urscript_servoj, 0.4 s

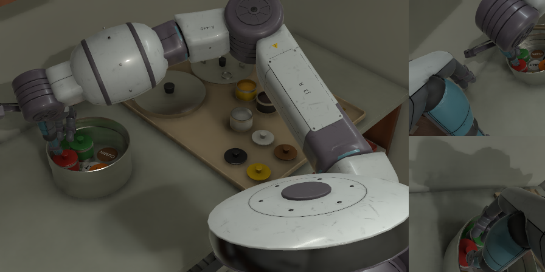R joints -29 145 64 93 77 -95 118, 846 -236 103, 0 0 -100, 43 -90 0, 26, tips 22 35 153, 30 81 155, 6 81 155. L joints 117 24 -46 92 71 -95 13, 806 6 264, 0 1 -100, -71 70 0, 119, tips 21 14 152, 30 -130 154, 6 -130 154. Torso joints 282. Base. Camera 23 497 1047, 38 -64 -66, -86 -51 0
servoj([-0.5140, 2.5290, 1.1147, 1.6263, 1.3365, -1.6595, 2.0576]) # right
rq_move(200) # right
set_thumb([0.022, 0.035, 0.153]) # right
set_index([0.030, 0.081, 0.155]) # right
set_middle([0.006, 0.081, 0.155]) # right
servoj([2.0484, 0.4212, -0.8030, 1.6043, 1.2413, -1.6507, 0.2183]) # left
rq_move(0) # left
set_thumb([0.021, 0.014, 0.152]) # left
set_index([0.030, -0.130, 0.154]) # left
set_middle([0.006, -0.130, 0.154]) # left
set_torso([0.282])
set_base([0.000, 0.000, 0.0000])

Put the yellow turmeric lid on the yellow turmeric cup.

servoj([-0.4506, 2.4831, 1.1325, 1.6731, 1.3502, -1.6850, 1.9822]) # right
rq_move(199) # right
set_index([0.030, 0.082, 0.155]) # right
servoj([2.0504, 0.4198, -0.8034, 1.6035, 1.2410, -1.6518, 0.2189]) # left
set_base([0.000, 0.000, -0.0001])
